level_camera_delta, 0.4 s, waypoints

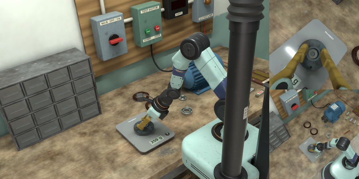R -39 701 926, -56 79 25, 42 1 91, 34. Camera 758, -5 50 86, 99 11 0

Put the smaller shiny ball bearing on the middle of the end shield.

R500499500500499500513
